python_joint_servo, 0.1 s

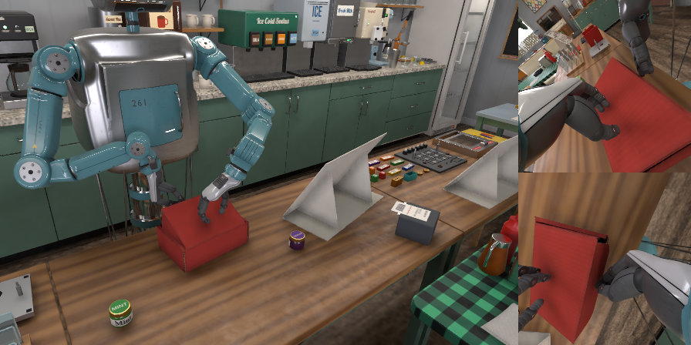R joints 16 26 -56 126 -156 86 4, 314 -16 123, 43 75 -50, -24 -44 -87, 0, tips 14 46 122, 21 50 125, 5 48 124. L joints 55 19 -68 77 82 -67 -43, 430 22 121, -14 5 -99, 0 100 5, 41, tips 15 -19 124, 21 -76 126, 4 -74 125. Torso joints 399. Base. Camera 1191 -490 706, -67 60 -44, 66 75 4
right.servo_j([0.273, 0.453, -0.975, 2.191, -2.728, 1.496, 0.073])
right.gripper.move(0.000)
right.move_thumb(0.014, 0.046, 0.122)
right.move_index(0.021, 0.050, 0.125)
right.move_middle(0.005, 0.048, 0.124)
left.servo_j([0.960, 0.339, -1.182, 1.339, 1.430, -1.171, -0.751])
left.gripper.move(0.041)
left.move_thumb(0.015, -0.019, 0.124)
left.move_index(0.021, -0.076, 0.126)
left.move_middle(0.004, -0.074, 0.125)
torso.move(0.399)
base.move(0.000, 0.000, 0.000)

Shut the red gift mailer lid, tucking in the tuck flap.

right.servo_j([0.281, 0.450, -0.972, 2.166, -2.721, 1.482, 0.063])
right.move_thumb(0.019, 0.069, 0.110)
right.move_index(0.019, 0.031, 0.115)
right.move_middle(0.005, 0.041, 0.120)
left.servo_j([0.960, 0.339, -1.181, 1.337, 1.431, -1.172, -0.753])
left.gripper.move(0.040)
left.move_index(0.021, -0.075, 0.125)
